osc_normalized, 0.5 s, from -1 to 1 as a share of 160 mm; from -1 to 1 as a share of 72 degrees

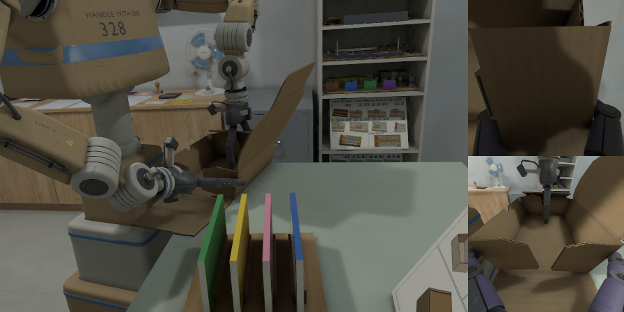R 319 -126 842, 9 95 -31, 100 -10 0, 126, tips 0 -101 126, 0 101 129. L 337 75 822, 0 0 -100, 8 100 0, 88, tips 0 53 146, 0 -51 147. Base. Camera 683 -842 1169, -35 88 -33, 94 34 -7

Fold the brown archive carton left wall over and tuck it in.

[0.000, 0.020, -0.003, 0.000, 0.000, 0.000, -1.00, 0.000, 0.012, 0.010, 0.000, -0.017, 0.011, 0.000, 0.000, 0.000, 0.000, 0.000, 0.000, -0.63, 0.000, -0.015, 0.003, 0.000, 0.038, 0.005, 0.000, 0.000, 0.000]
